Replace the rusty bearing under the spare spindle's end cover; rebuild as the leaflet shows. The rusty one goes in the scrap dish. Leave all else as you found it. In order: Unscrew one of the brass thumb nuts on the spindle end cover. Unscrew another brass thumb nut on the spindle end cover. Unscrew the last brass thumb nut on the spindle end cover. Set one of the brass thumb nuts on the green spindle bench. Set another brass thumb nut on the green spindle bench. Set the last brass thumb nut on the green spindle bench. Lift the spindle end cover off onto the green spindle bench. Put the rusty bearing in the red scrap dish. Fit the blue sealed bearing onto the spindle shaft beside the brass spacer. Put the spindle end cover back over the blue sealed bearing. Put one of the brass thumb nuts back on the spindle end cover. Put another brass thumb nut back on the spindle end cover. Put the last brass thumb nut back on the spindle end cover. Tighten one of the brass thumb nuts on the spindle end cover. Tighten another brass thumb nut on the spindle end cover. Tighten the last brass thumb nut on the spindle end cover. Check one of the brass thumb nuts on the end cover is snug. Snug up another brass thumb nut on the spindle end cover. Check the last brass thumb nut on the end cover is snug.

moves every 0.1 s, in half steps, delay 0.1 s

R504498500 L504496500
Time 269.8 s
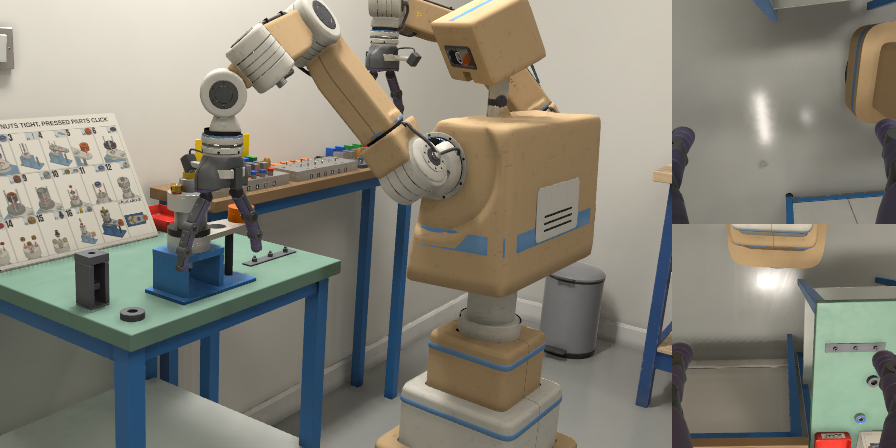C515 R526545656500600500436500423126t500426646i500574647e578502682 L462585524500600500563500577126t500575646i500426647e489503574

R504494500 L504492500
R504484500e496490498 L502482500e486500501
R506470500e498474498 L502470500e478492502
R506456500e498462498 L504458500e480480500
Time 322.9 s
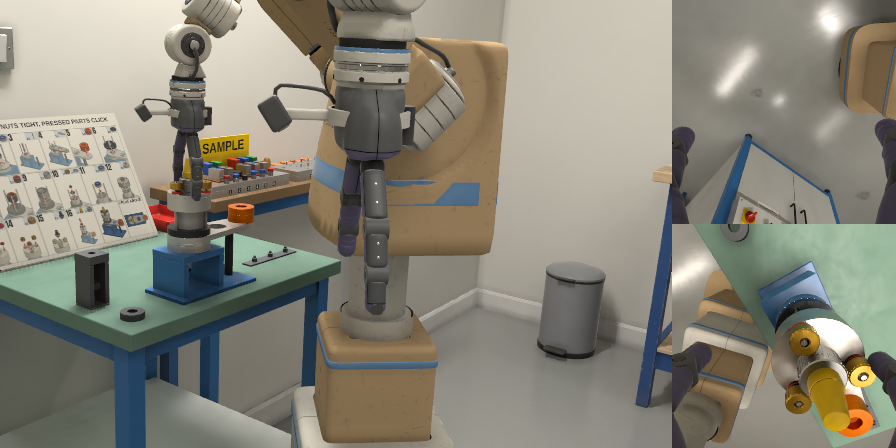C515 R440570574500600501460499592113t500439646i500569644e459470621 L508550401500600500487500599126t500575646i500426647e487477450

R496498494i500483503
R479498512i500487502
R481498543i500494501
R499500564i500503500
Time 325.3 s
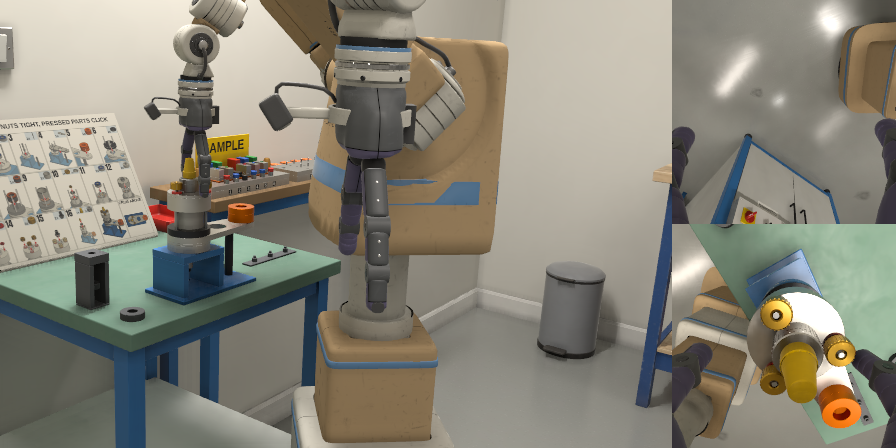C515 R444570581500600500459500591103t500439647i500559647e460469628 L509550401500600500487500599126t500575646i500426647e486477450

R487498483
R478498494e499502484
R473496492i500499500e499502484
R475496484
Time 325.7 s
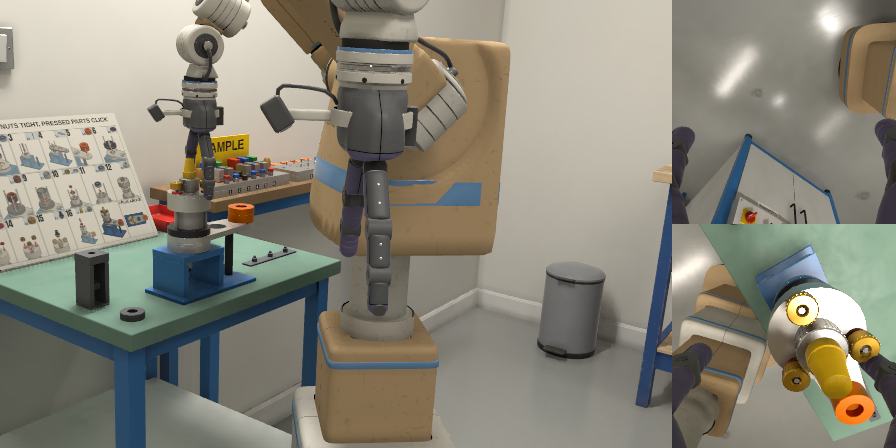C515 R444570578500600501460499592108t500439647i500564646e460469625 L509550401500600500487500599126t500575646i500426647e486477450

R486496477i500493501
R500498476i500490502
R510498477i500488502
R511496483i500486503
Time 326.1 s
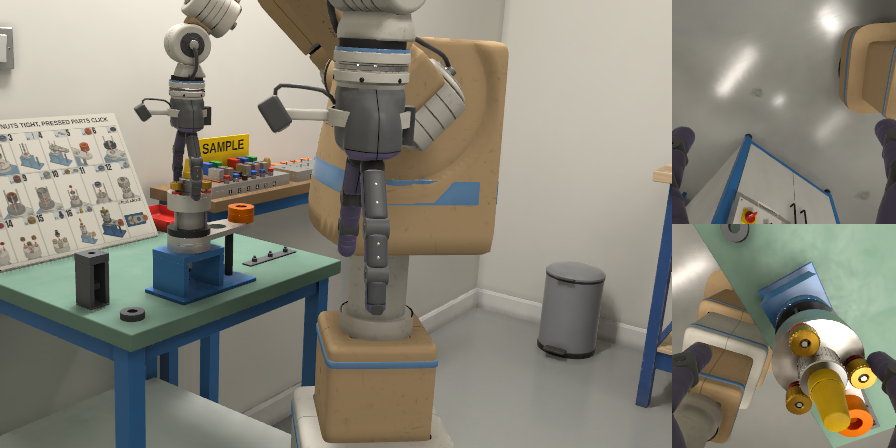C515 R440570573500600501460499591113t500439646i500569644e459470620 L508550401500600500487500599126t500575646i500426647e486477450

R496496494i500484503
R479496510i500488502
R481498541i500494501
R499498562i500503500
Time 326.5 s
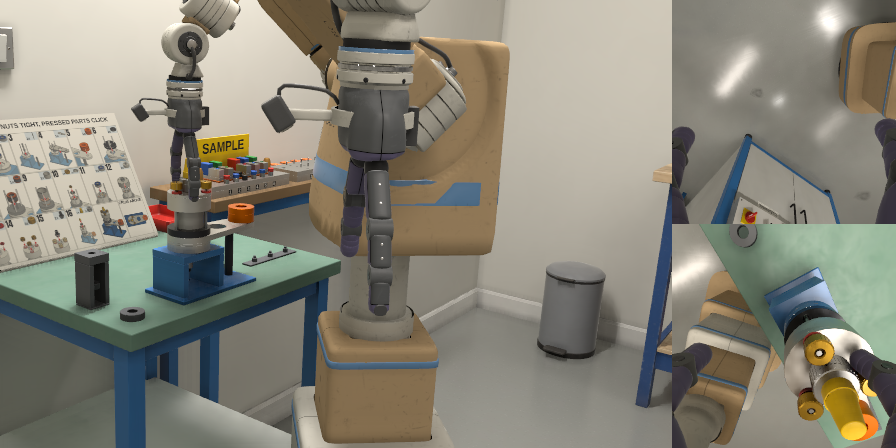C515 R438570573500600500459500591098t500439647i500554647e459471622 L509550401500600500487500599126t500575646i500426647e486477450

R536498551i500507499
R564498523
R549498494
R514498477
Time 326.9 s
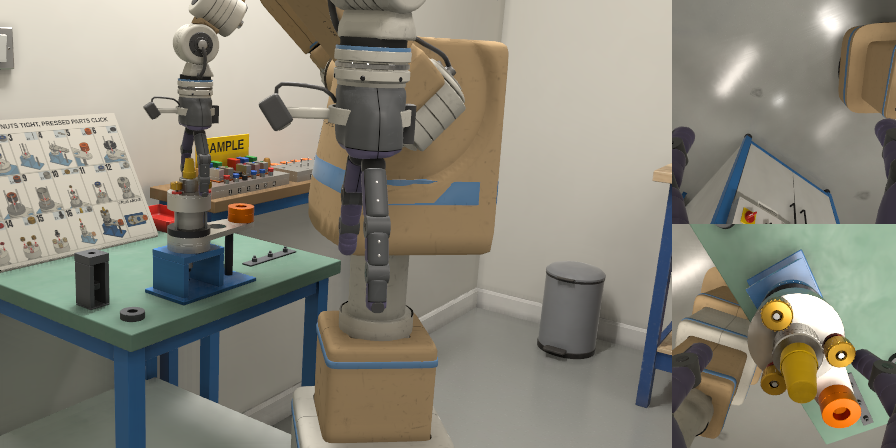C515 R444570581500600500459500591102t500439647i500558647e460469628 L509550401500600500487500599126t500575646i500426647e486477450

R487498481
R477498492i500501500
R473496492
R473496484
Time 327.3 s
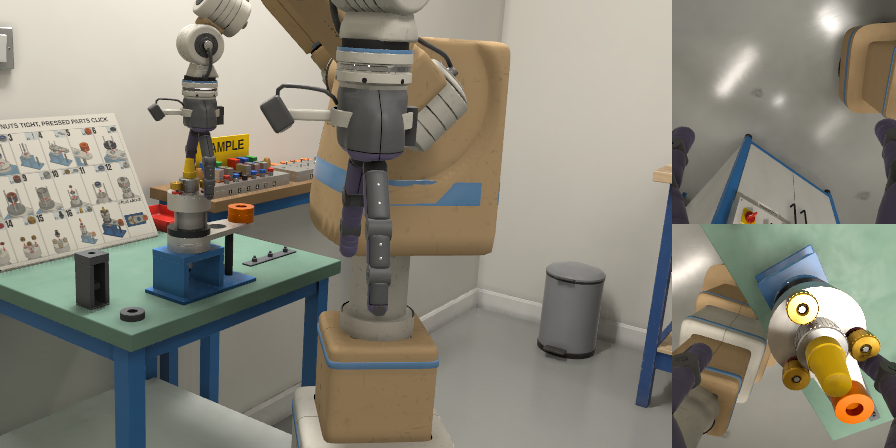C515 R444570578500600501460499592108t500439647i500564646e460469625 L509550401500600500487500599126t500575646i500426647e486477450

R486498477i500493502
R500498476i500490502
R510498477i500488503
R511498483i500485503e506500480
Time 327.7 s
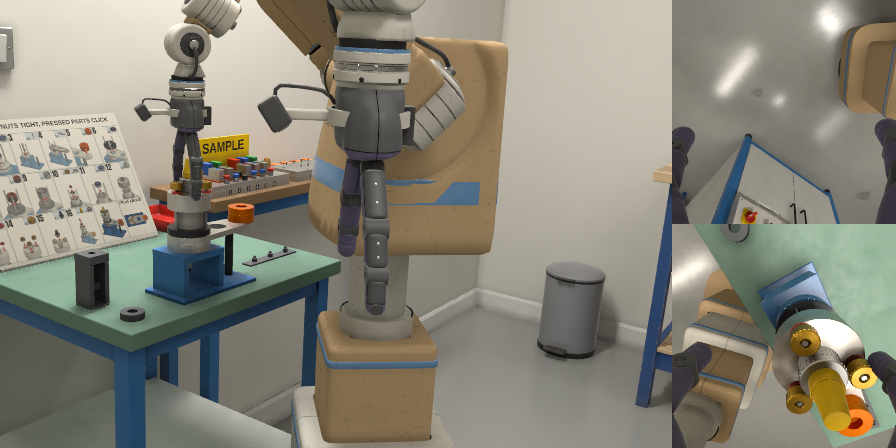C515 R440570574500600501460499592113t500439647i500569645e459471621 L508550401500600500487500599126t500575646i500426647e486477450

R496498494i500483503
R479498512i500487502
R481498543i500494501
R499498564i500504500
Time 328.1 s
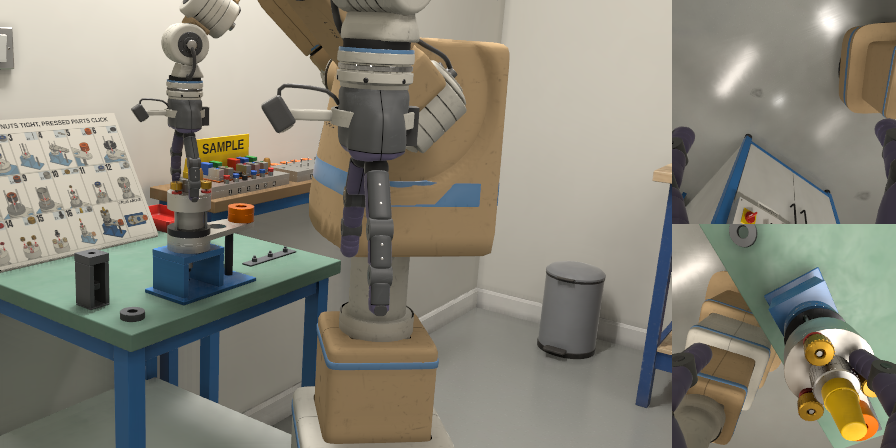C515 R438570573500600500459500591097t500439647i500553648e459471622 L509550401500600500487500599126t500575646i500426647e486477450

R536498551i500507499
R565498519i500507499
R547496490
R512496477
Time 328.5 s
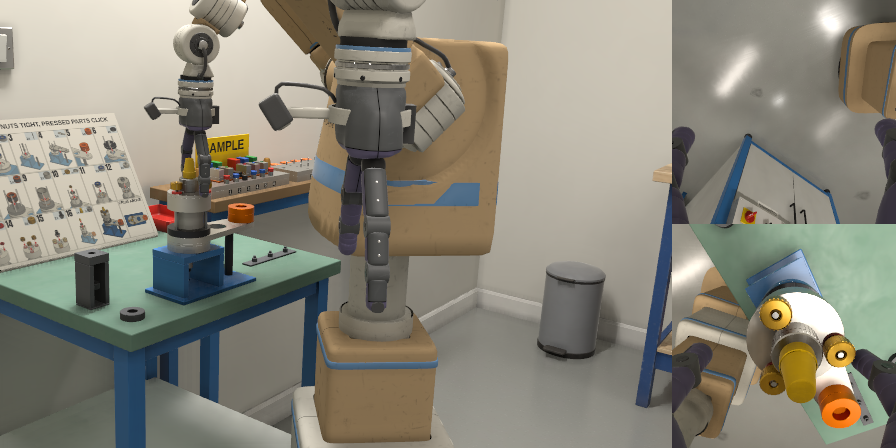C515 R446570581499600500459500591103t500439647i500559647e461468627 L509550401500600500487500599126t500575646i500426647e487477450

R487500483
R478500494
R473498492
R473498484
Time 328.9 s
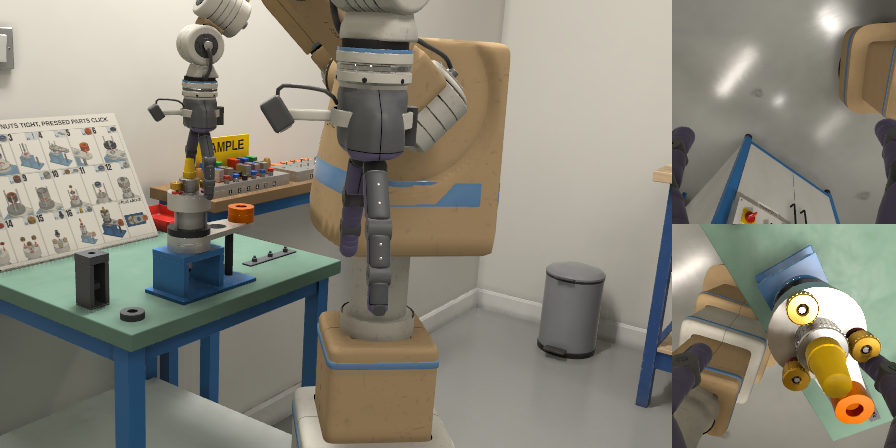C515 R444570578500600501460499592108t500439647i500564646e460469625 L509550401500600500487500599126t500575646i500426647e486477450

R484498477i500493501
R500496476i500490502
R510496479i500488502
R511496483i500486503
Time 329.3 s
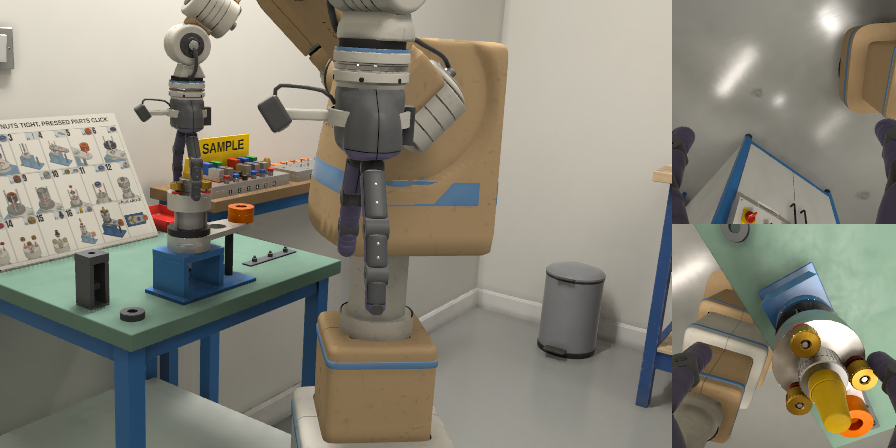C515 R440570574500600501460499592113t500439647i500569645e459471621 L508550401500600500487500599126t500575646i500426647e487477450

R496496494i500484503
R479496510i500488502
R481498541i500494501e500496522
R493500564i500503500
